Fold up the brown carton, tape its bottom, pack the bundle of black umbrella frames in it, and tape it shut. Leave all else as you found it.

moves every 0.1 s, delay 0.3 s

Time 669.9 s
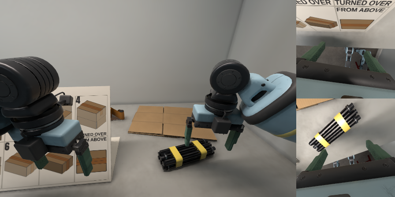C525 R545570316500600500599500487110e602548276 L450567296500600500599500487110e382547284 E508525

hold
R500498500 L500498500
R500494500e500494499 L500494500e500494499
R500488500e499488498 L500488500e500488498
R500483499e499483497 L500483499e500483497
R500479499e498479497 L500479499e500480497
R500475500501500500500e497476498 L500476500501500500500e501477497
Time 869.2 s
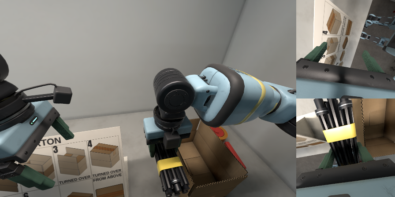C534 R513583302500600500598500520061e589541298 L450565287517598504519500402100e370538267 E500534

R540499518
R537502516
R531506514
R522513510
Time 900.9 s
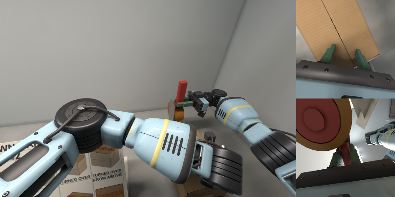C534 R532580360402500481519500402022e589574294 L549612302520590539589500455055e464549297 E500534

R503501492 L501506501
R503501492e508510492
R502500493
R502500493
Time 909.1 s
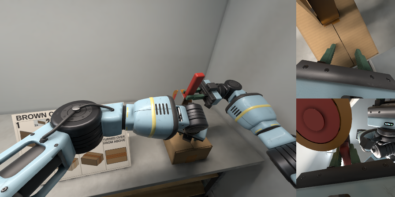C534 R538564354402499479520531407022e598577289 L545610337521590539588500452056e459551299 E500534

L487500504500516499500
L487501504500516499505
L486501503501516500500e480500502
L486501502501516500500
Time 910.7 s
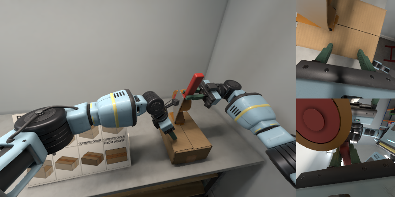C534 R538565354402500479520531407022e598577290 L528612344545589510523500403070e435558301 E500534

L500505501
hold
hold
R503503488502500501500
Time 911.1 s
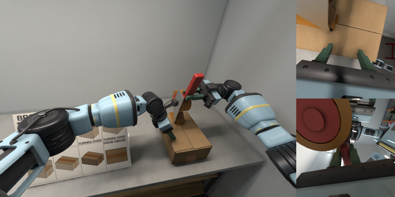C534 R538565354402500479520531407022e598577290 L528613345546588509519500402070e436560301 E500534

R505504476505500501500
R507505473506500501500
R507505475505500501500
R507505476505500501500
R506506475505499501500
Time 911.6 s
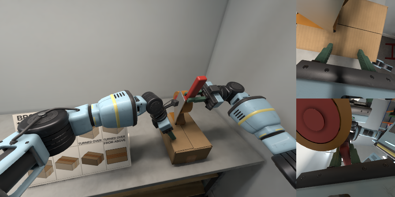C534 R539565349402500479519536409022e603581285 L528613345546588509519500402070e436560301 E500534

R506506475505499501500
R507506475505500501500
R506506475505500501500
R505506475504500500500e518505477
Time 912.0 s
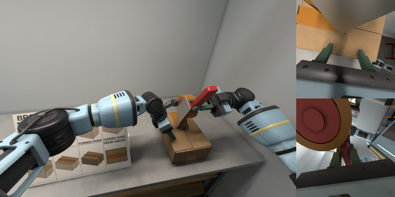C534 R542567338402499479518546413022e611587276 L528613345546588509519500402070e436560301 E500534

R506507472505500501500
R507509468507500501500
R507510466507500501500
R508510466507499501500
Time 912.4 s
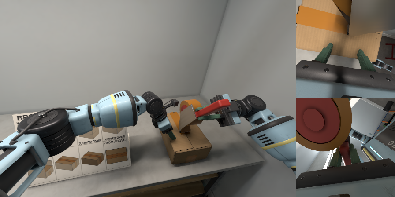C534 R544568328402499479517555418022e618591267 L528613345546588509519500402070e436560301 E500534

R508511468507499501500
R507511469506500501500
R506510474504500501500
R505508479502500500500
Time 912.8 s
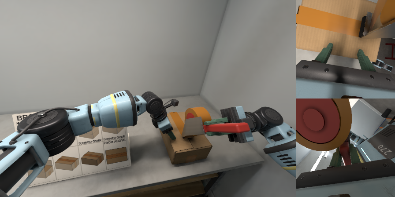C534 R547572312402500480515568428022e625593253 L528613345546588509519500402070e436560301 E500534

R504507481501500500500
R504506481501500500500e510493480
R504506481501500500500
R504506482501500500500
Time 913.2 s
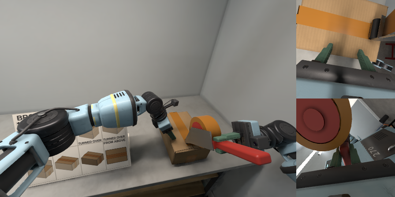C534 R550575300402500480512576436022e630594241 L528613345546588509519500402070e436560301 E500534

R504506480502500500500
R504507478503500500500
R503510484502500501500
R501512494503500501500
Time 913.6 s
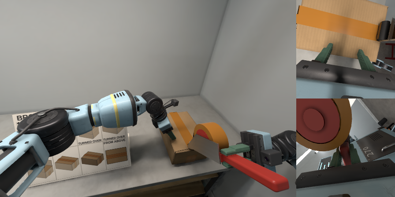C534 R551577292402500481511580442022e633592232 L528613345546588509519500402070e436560301 E500534

R499508501503500501500
R499502505
R499500506502500500500
R499500506
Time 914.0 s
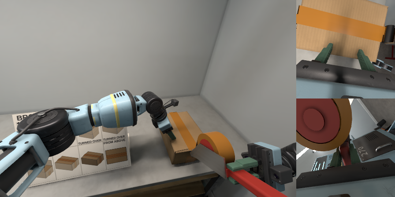C534 R552582285402500481511582444022e634592224 L528613345546588509519500402070e436560301 E500534

hold
R500500504
R500503503
R500506503
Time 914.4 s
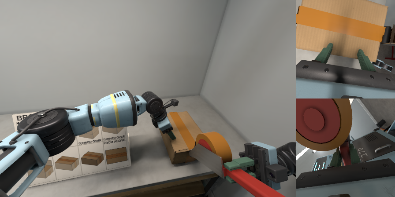C534 R552583286402500481511582444022e633593226 L528613345546588509519500402070e436560301 E500534

R500508502
R500508502
R500505502
hold
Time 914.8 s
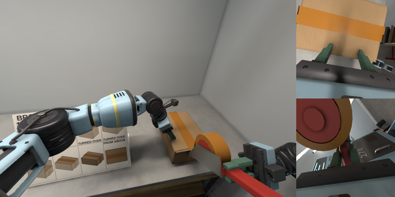C534 R552584287402500481511582443022e633594226 L528613345546588510519500402070e436560301 E500534

hold
hold
R500504503
R500509503
R500510502
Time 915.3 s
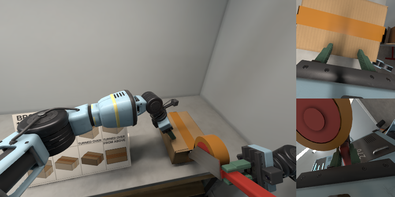C534 R552587286402500481511582444022e632594225 L528613345546588509519500402070e436560301 E500534

R500510502
R499510503
R499510503
R500510503
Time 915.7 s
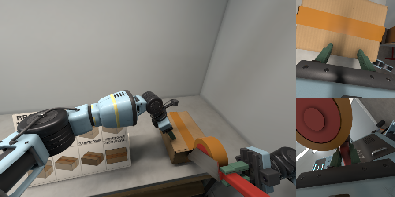C534 R552590287402500481511582444022e632596225 L528613345546588509519500402070e436560301 E500534

R501509504
R499500509499500500500
R498490515494500499500
R497486518492501498500
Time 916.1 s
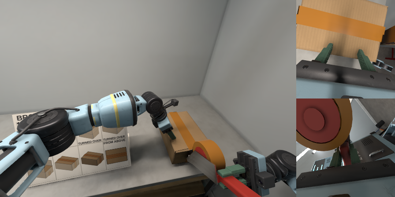C534 R552595287402500481511582443022e630598224 L528613345546588510519500402070e436560301 E500534

R496485519491501498500
R497486519491501499500
R498487519492501499500
R498490517493501499500
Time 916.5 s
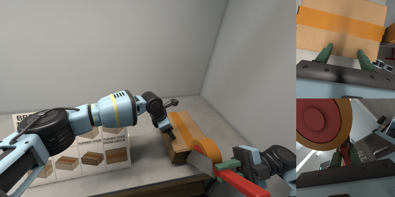C534 R551593291402500480513574434022e630597229 L528613345546588509519500402070e436560301 E500534

R498492515494501499500
R497493515495500499500
R497494515495501499500
R498497512
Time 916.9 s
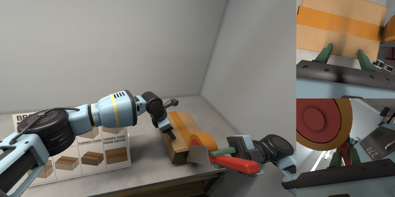C534 R550588298402500481515560422022e630595237 L528613345546588510520501402070e436560301 E500534

hold
hold
hold
R499498508501501500500
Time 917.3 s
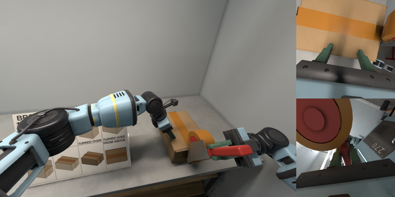C534 R549585302402500480517551416022e629594241 L527613346546588510520501402069e436560301 E500534

R498497511498501500500
R498496512497502500500
R497497510498502500500
R499497504
R500497497
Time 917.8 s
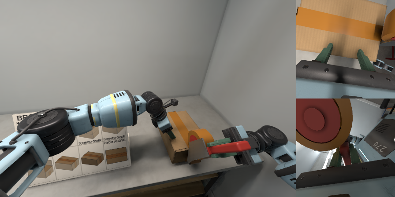C534 R549584303402500479518547413022e629594243 L527613346546588510520501402069e436560301 E500534

R501496492
R502495489
R503496488e509491490
R503497489 Le501498500
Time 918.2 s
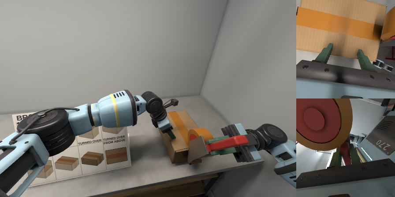C534 R548583304402500481517544412022e629593243 L528613345546588510520500402069e436559301 E500534

R502497494
hold
hold
R492487504498503494500 L496491495
